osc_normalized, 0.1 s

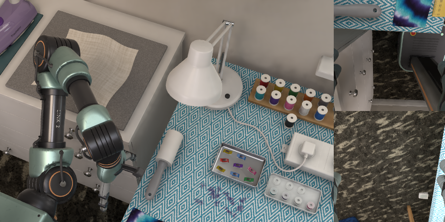R 622 4 170, 0 0 -100, 0 100 0, 126, tips 0 -75 146, 12 74 147, -12 74 147. L 212 316 166, 0 0 -100, 0 -100 0, 126, tips 0 75 145, 12 -74 147, -12 -74 147. Camera 514 8 1242, -21 44 -87, 92 39 -3

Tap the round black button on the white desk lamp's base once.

[0.000, 0.000, 0.000, 0.000, 0.000, 0.000, -1.00, 0.000, 0.000, 0.000, 0.000, 0.000, 0.000, 0.000, 0.000, 0.000, 0.000, 0.000, 0.000, 0.000, 0.000, 0.000, -1.00, 0.000, 0.000, 0.000, 0.000, 0.000, 0.000, 0.000, 0.000, 0.000]
